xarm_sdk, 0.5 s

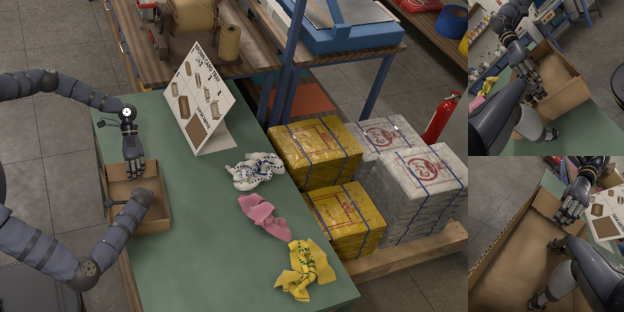R 522 -55 854, 1 3 -100, 22 98 3, 96, tips 15 -13 122, 21 106 124, 4 107 124, -13 107 122, -28 105 102. L 537 135 865, -1 -18 -98, 10 98 -18, 68, tips 15 -11 125, 21 -94 125, 4 -95 125, -12 -88 121, -28 -81 110. Base. Camera 313 -1115 2270, 33 62 -72, 93 -36 11
right.set_servo_cartesian([521.7, -55.3, 854.3, 178.3, 0.2, 167.3])
right.set_gripper_position(850)
right.move_thumb(15.0, -13.1, 122.1)
right.move_index(21.3, 106.2, 124.0)
right.move_middle(4.1, 106.8, 124.5)
right.move_ring(-12.6, 106.5, 121.9)
right.move_little(-28.0, 104.6, 102.1)
left.set_servo_cartesian([537.0, 134.8, 864.6, -169.8, 0.2, 173.9])
left.set_gripper_position(604)
left.move_thumb(15.2, -11.0, 124.5)
left.move_index(21.2, -93.9, 125.3)
left.move_middle(4.3, -94.5, 125.3)
left.move_ring(-12.4, -88.1, 121.3)
left.move_little(-27.5, -81.5, 109.5)
base.move(0.0, 0.0, 0.0)

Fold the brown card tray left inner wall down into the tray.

right.set_servo_cartesian([520.6, -56.2, 836.4, 178.9, -0.7, 167.4])
right.move_thumb(15.0, -7.3, 123.4)
right.move_index(21.2, 106.1, 124.0)
right.move_middle(2.4, 109.5, 126.1)
right.move_ring(-12.6, 106.7, 121.9)
right.move_little(-28.0, 104.7, 102.2)
left.set_servo_cartesian([539.9, 137.2, 857.0, -170.0, -0.1, 174.0])
left.set_gripper_position(480)
left.move_thumb(15.3, -17.8, 124.5)
left.move_index(21.2, -85.6, 125.9)
left.move_middle(3.8, -87.9, 125.3)
left.move_ring(-12.5, -87.7, 121.3)
left.move_little(-27.1, -86.5, 109.3)
